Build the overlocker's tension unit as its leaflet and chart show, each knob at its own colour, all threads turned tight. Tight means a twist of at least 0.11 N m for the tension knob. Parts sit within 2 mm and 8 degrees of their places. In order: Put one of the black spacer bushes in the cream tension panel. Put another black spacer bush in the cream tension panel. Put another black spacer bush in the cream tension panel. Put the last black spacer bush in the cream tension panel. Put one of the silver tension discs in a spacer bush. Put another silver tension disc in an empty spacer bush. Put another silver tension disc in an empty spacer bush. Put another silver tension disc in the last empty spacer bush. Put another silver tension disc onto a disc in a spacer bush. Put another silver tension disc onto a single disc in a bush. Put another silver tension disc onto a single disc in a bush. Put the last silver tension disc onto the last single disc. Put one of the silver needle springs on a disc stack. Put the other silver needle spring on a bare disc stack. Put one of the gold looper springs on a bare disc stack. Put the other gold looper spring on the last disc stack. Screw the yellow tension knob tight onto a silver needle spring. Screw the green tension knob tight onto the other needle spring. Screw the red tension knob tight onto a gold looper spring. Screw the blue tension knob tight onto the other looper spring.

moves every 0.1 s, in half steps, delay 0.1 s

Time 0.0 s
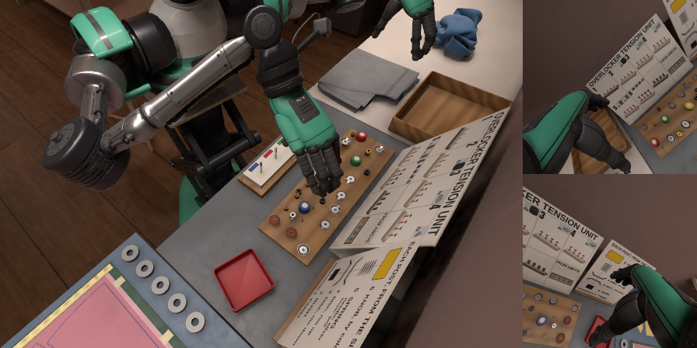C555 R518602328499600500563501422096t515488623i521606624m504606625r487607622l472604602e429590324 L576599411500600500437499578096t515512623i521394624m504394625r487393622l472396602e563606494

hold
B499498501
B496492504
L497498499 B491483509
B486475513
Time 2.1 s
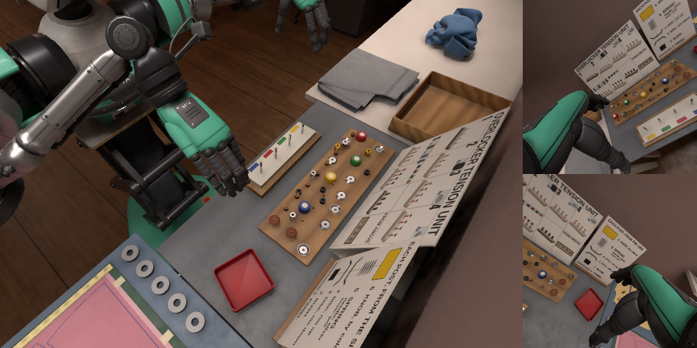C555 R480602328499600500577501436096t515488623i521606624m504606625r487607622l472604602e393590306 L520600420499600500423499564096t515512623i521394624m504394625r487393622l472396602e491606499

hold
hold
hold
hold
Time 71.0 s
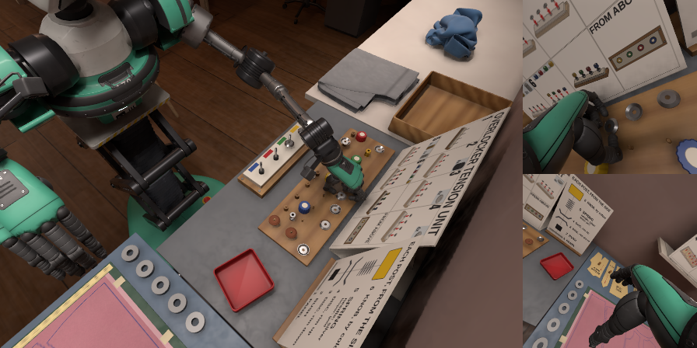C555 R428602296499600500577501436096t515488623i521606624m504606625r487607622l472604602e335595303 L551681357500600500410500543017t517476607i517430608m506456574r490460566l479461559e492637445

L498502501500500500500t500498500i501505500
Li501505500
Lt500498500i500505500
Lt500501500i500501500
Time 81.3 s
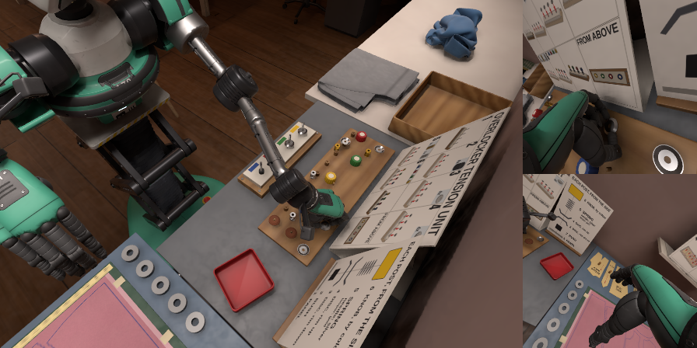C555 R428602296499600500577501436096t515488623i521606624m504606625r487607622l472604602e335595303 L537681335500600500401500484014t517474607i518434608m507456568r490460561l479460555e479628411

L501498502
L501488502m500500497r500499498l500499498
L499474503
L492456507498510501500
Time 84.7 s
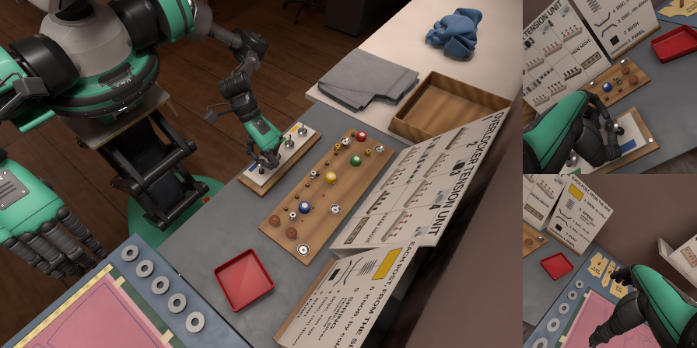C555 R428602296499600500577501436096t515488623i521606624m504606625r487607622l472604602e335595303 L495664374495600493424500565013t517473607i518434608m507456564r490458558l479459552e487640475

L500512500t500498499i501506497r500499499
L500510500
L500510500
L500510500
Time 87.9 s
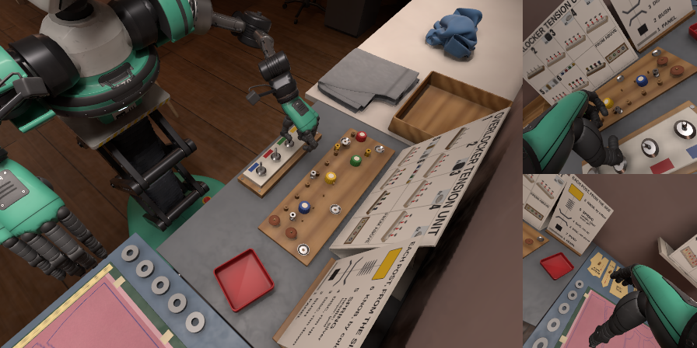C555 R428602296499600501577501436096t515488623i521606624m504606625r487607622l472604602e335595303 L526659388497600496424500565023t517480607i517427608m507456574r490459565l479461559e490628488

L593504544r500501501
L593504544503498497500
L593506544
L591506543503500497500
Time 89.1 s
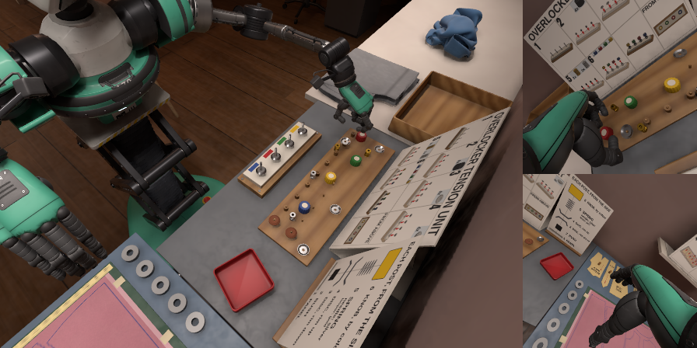C555 R428602296499600500577501436096t515488623i521606624m504606625r487607622l472604602e335595303 L561662405500600499424500565023t517480607i517427608m507456574r490460566l479461559e492624488

L501554497
L501566497
L502560499
L500542500
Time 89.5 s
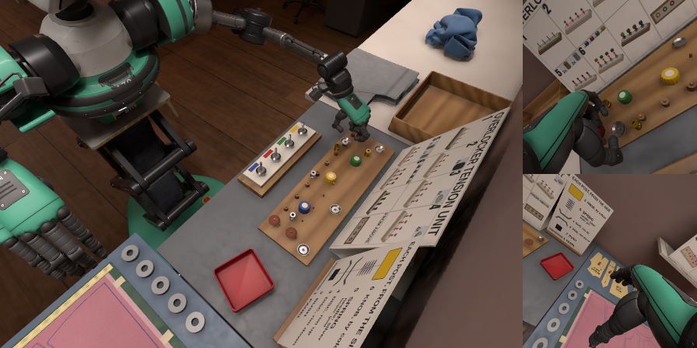C555 R428602296499600500577501436096t515488623i521606624m504606625r487607622l472604602e335595303 L562675404499600500424500565023t517480607i517427608m507456574r490460566l479461559e491628487

L497522499
L500508500
hold
hold
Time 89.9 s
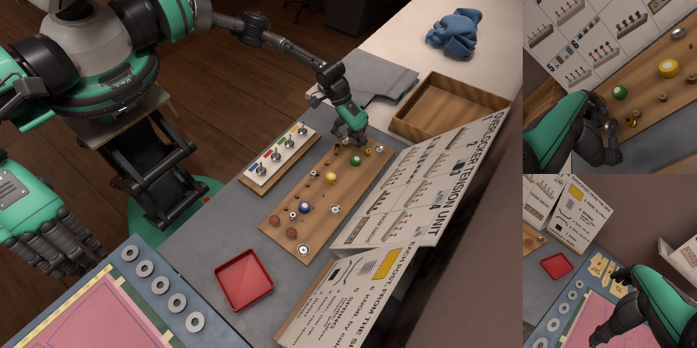C555 R428602296499600500577501436096t515488623i521606624m504606625r487607622l472604602e335595303 L561677404500600500424500565023t517480607i517427608m507456574r490460566l479461559e490629486

Lt500497500i500503500
Lt500495500i500505500
Li501505500
Lt501497500i501505500
Li501505500
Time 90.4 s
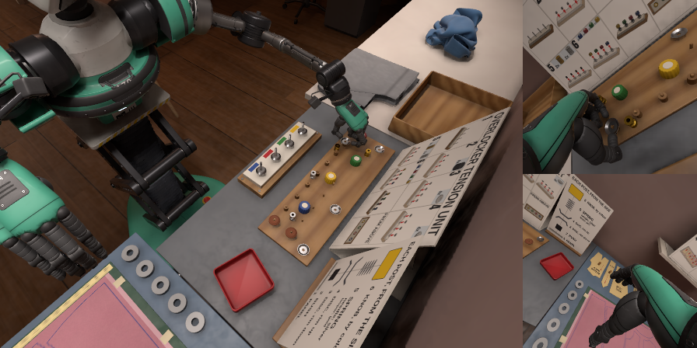C555 R428602296499600500577501436096t515488623i521606624m504606625r487607622l472604602e335595303 L561677404500600500424500565016t517475607i517432608m507456574r490460566l479461559e490629486

Lt500498500i500505500
Lt499503500i500505500
Lt500500499i500502499
Lt501496498i501503498m500500497r500500497l500500498
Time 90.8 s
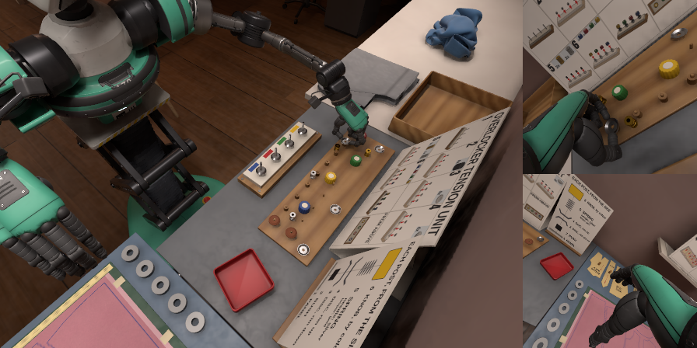C555 R428602296499600500577501436096t515488623i521606624m504606625r487607622l472604602e335595303 L561677404500600499424500565015t517476607i518437608m507456574r490460566l479461559e490629486

Lt501495498
Lt500495498i501504498m500500497r500500497l501500497
Lm500500497r500500497
L500500500t499498499m500500497r500500497l501499498
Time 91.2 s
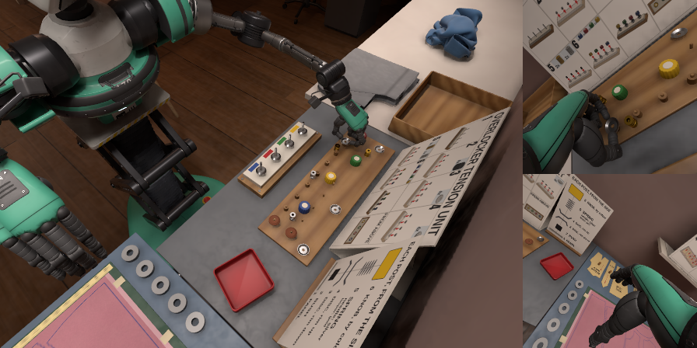C555 R428602296499600500577501436096t515488623i521606624m504606625r487607622l472604602e335595303 L561677404500600500424500565013t518474607i518434608m507456570r490460563l479461557e490629486

Lt499499499i500504498m500500497r500499498l500499498
hold
L500498500
L500488500m500500501
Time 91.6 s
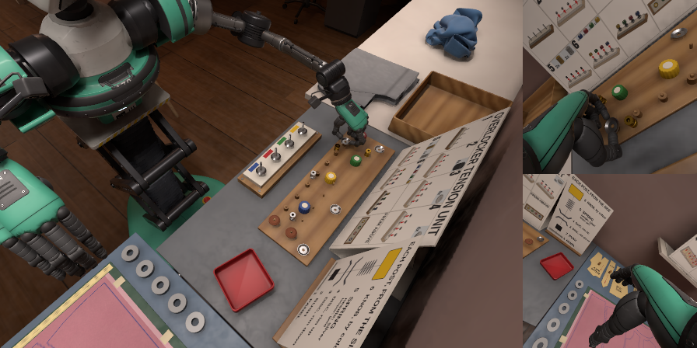C555 R428602296499600500577501436096t515488623i521606624m504606625r487607622l472604602e335595303 L561677404500600500424500565013t518474607i517435608m507456567r490459560l479460555e490629486

L496472501
L484454504
L464442508498500501500
L439442514497500503500
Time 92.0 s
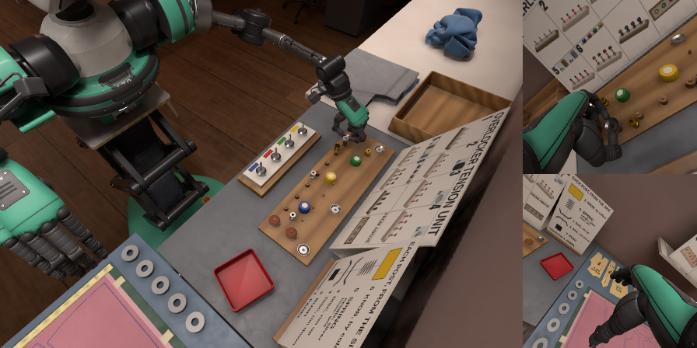C555 R428602296499600501577501436096t515488623i521606624m504606625r487607622l472604602e335595303 L559670405500600499424500565014t518474607i517435608m507456568r490459560l479460555e490625490

L416452521497500503500e482436568
L401468523495500504500t499498499i501504499e478412574
L399480523496500506500i501505498m500500499e479382567
L412492518t499497498m500500498r500499499l500499499
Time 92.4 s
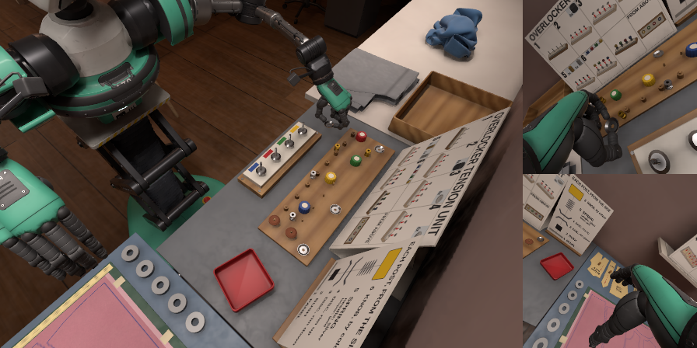C555 R428602296499600501577501436096t515488623i521606624m504606625r487607622l472604602e335595303 L541661409499600496424501564013t517474607i517435608m507456568r490459560l479460555e486607505

L430498513498502505500r500499498
L455500507i501506498m500499498l500499498
L476500505r499499498
L491500504499500503500
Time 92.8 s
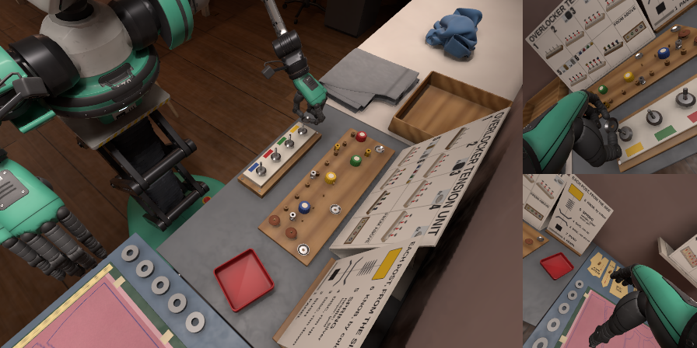C555 R428602296499600501577501436096t515488623i521606624m504606625r487607622l472604602e335595303 L528660412497600495424501565014t517473607i517434609m507455565r490458558l478459553e484588508

Lt500499499i501505498r499500500
L500500500t499499499m500501501r500501502l500501501
Lm500501502l500501502
hold
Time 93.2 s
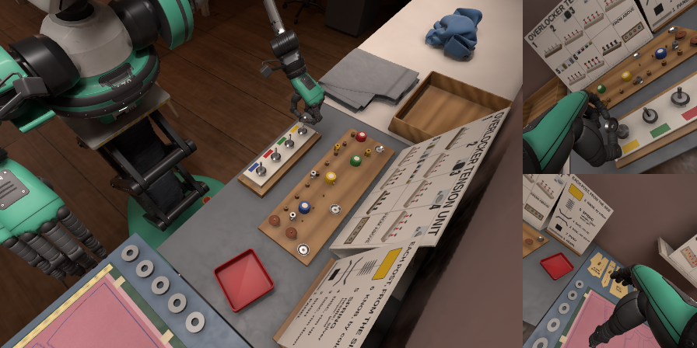C555 R428602296499600500577501436096t515488623i521606624m504606625r487607622l472604602e335595303 L528660412496600495424500565013t517474607i518435609m507456566r490459559l478460554e484588508

hold
hold
L503504501
L502506499
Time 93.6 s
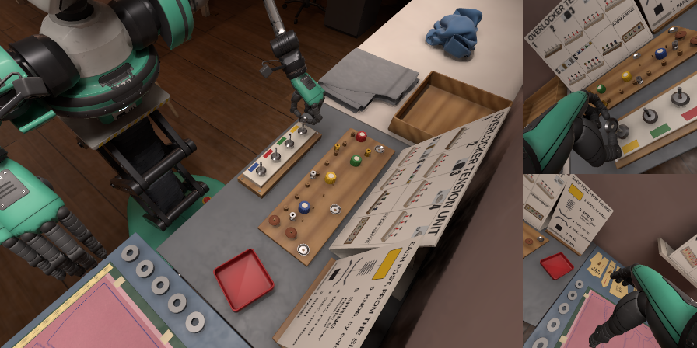C555 R428602296499600500577501436096t515488623i521606624m504606625r487607622l472604602e335595303 L528661412496600495424500565013t517474607i518435609m507456567r490459560l478460554e484588508

L500506500
L500506500
L500506500
L500508500
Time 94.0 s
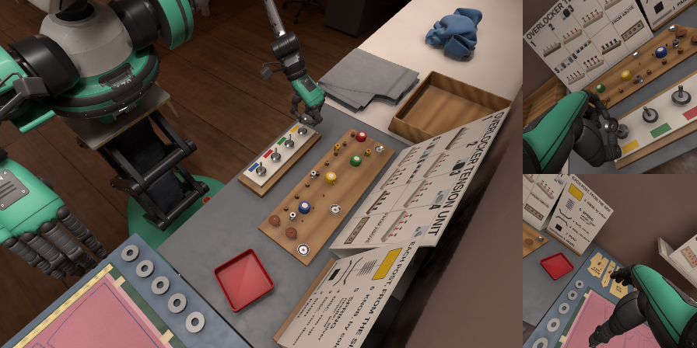C555 R428602296499600500577501436096t515488623i521606624m504606625r487607622l472604602e335595303 L528662412496600495424500565013t517474607i518435609m507456567r490459560l478460554e484590508

L500510500
L498512501
L498512501
L500510500
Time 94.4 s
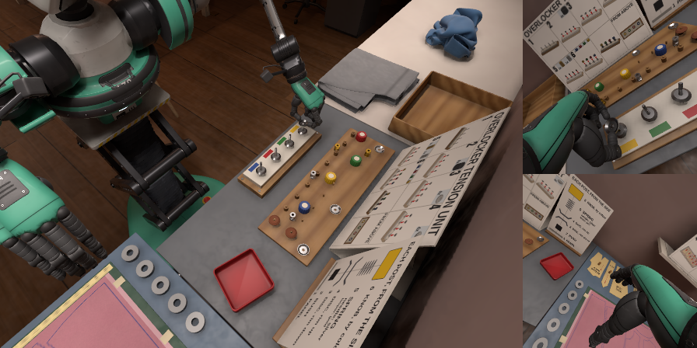C555 R428602296499600500577501436096t515488623i521606624m504606625r487607622l472604602e335595303 L528664412496600495424500565013t517474607i518435609m507456567r490459560l478460554e484592508

L500510500
L500510500
L500510500
L500512500
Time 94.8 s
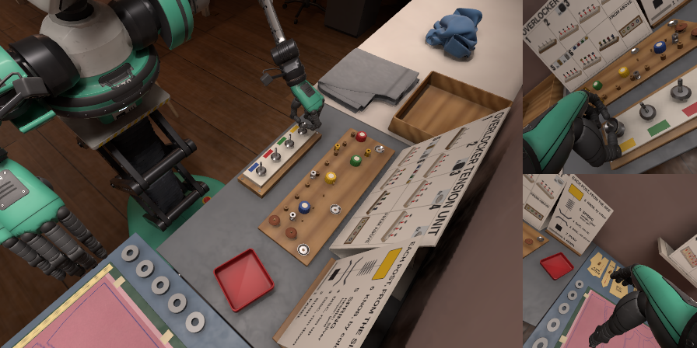C555 R428602296499600500577501436096t515488623i521606624m504606625r487607622l472604602e335595303 L528667412496600495424500565013t517474607i518435609m507456567r490459560l478460554e485594508

L500512500
L501512502
L500510500
L500508500
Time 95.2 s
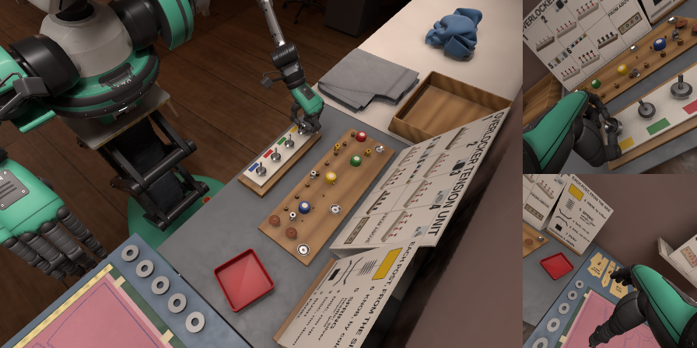C555 R428602296499600500577501436096t515488623i521606624m504606625r487607622l472604602e335595303 L528669412496600495424500565013t517474607i518435609m507456567r490459560l478460554e485596508

L500506500
hold
hold
hold
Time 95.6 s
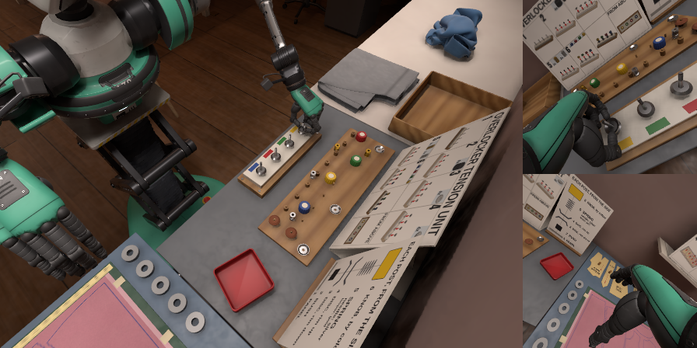C555 R428602296499600500577501436096t515488623i521606624m504606625r487607622l472604602e335595303 L528670412496600495424500565013t517474607i518435609m507456567r490459560l478460554e485597507

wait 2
Lt500499500i500502499
L500502500t500499500i500501500
L500500500t500501500i500499500
Lt500502500i500498500
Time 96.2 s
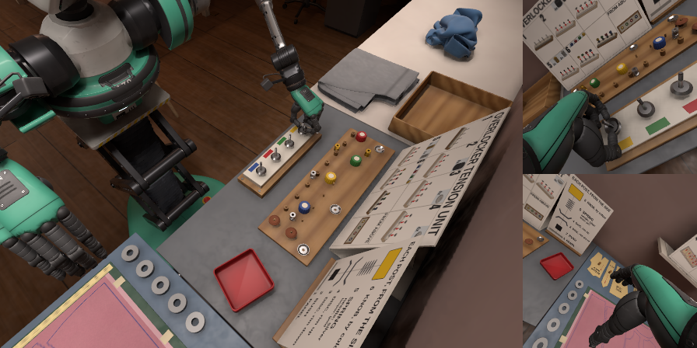C555 R428602296499600500577501436096t515488623i521606624m504606625r487607622l472604602e335595303 L528670412496600495424500565014t517474607i518434609m507456567r490459560l478460554e485597507

L500496500t500503500i500497500
L500490500t499506500i499493500m500500502r500500502l500500501
L500474500i499493499m500500504l501501503
L506460498500498500500t499502499m500500505r500500502l501501504
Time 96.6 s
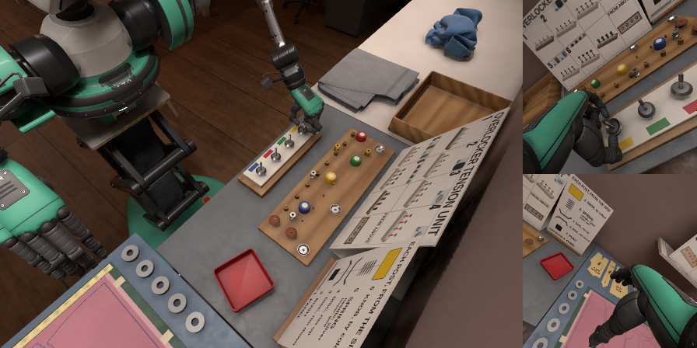C555 R428602296499600500577501436096t515488623i521606624m504606625r487607622l472604602e335595303 L528666412496600495424500565023t516480607i517427608m507456570r490459562l478460556e485595508

L534456493502492499500t500500499m500500504r500500502l501501503
L566462488502486499500m500500503r500500502
L585480485502482499500r500500502l500500501
L594494481502480499500r500500502l500500501
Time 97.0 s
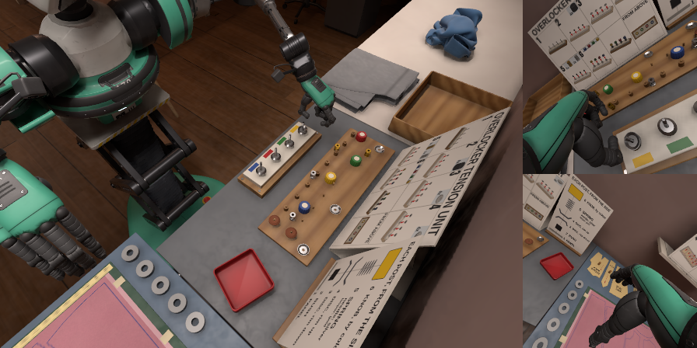C555 R428602296499600500577501436096t515488623i521606624m504606625r487607622l472604602e335595303 L540660410497600495418500558024t516480606i517426608m507456574r490459564l479461559e486611504

L595504479504478499500i500501500
L594506477503478497500
L594508477505480496500r500501501
L597512478505480496500
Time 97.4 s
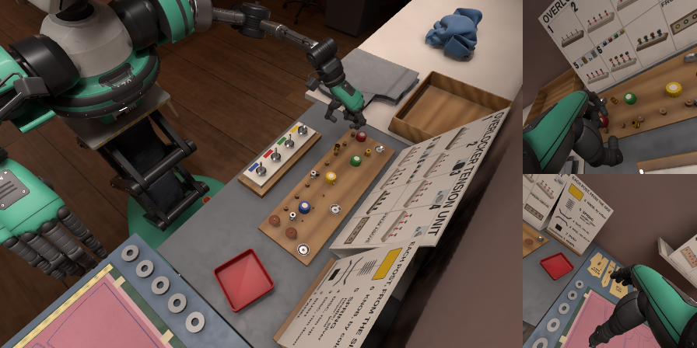C555 R428602296499600500577501436096t515488623i521606624m504606625r487607622l472604602e335595303 L561661405497600497411499545023t516480606i517427608m507456574r490459565l478461559e492626486

L598512480503478497500
L596512481503478497500
L581510482502482495500
L566508486502486495500
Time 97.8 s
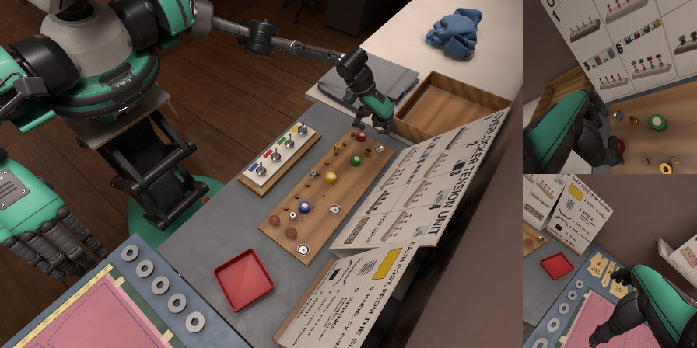C555 R428602296499600500577501436096t515488623i521606624m504606625r487607622l472604602e335595303 L580664400498600499405498531023t516480606i517427608m507456574r490460566l478461559e497628468

L545504493502490495500
L526502496
L513502499501496497500
hold
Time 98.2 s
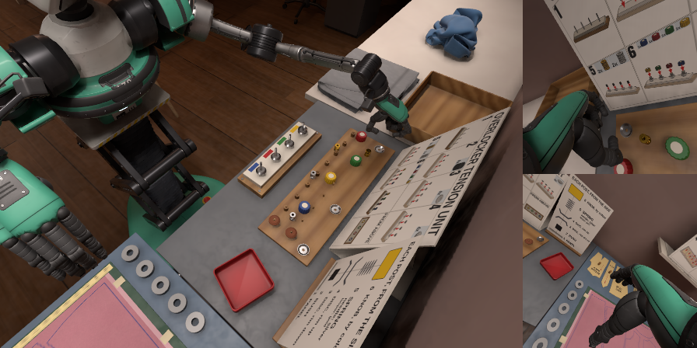C555 R428602296499600500577501436096t515488623i521606624m504606625r487607622l472604602e335595303 L587665399499600500404499527023t516480606i517427608m507456574r490460566l478461559e499626461

hold
hold
L500526500
L501552497
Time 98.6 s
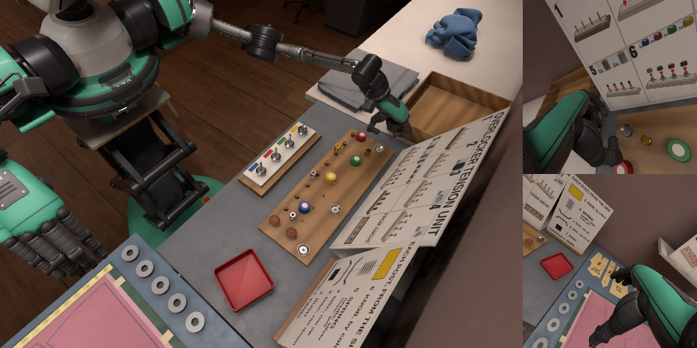C555 R428602296499600500577501436096t515488623i521606624m504606625r487607622l472604602e335595303 L587667399500600500404500526023t516480606i517427608m507456574r490460566l478461559e499627460

L500566496
L499560496499500498500
L500542500
L500522500
